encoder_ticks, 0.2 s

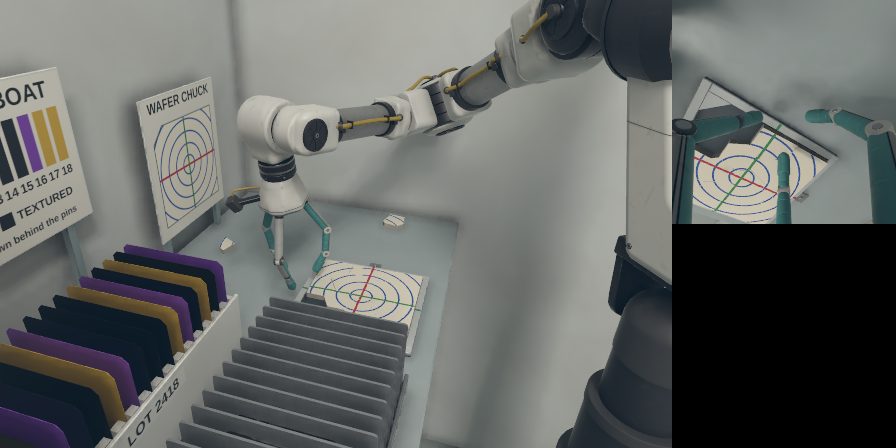R joints -3 61 -10 125 61 -104 150, 352 -434 845, -13 -6 -99, -42 -90 11, 57, tips 0 -35 199, 31 17 200, -30 17 200. Torso joints 418. Base. Camera 458 304 1337, -21 -86 -47, -97 23 1
2019,2746,1936,3466,2737,862,3758,57,0,-35,199,31,17,200,-30,17,200,418,0,0,2048

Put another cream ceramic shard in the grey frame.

2144,2722,1877,3350,2727,876,3649,57,0,-34,199,30,17,200,-31,17,200,418,0,0,2048
